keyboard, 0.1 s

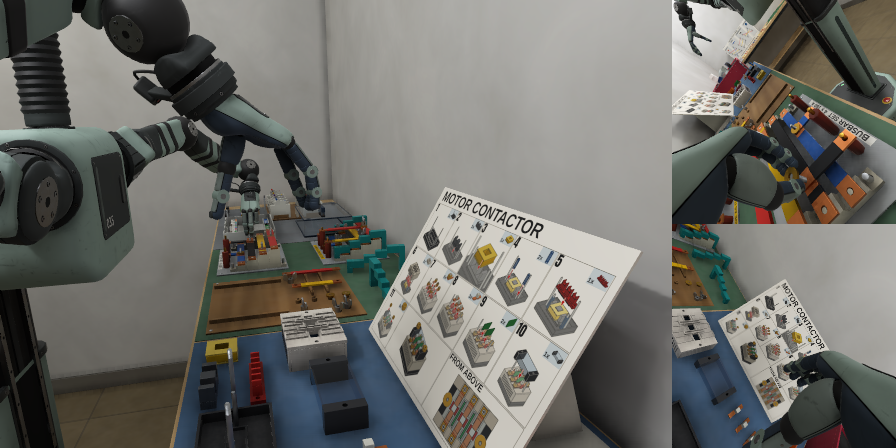R -82 90 480, -1 100 0, 89 1 46, 81, tips 13 -10 103, 18 89 104, 3 90 105, -11 90 102. L -276 328 1328, 0 100 -4, -21 4 98, 11, tips 12 -28 104, 20 -51 105, 5 -53 105, -9 -36 47. Base. Camera 394, -1 23 97, 100 4 0

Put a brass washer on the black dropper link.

L> s1 x11
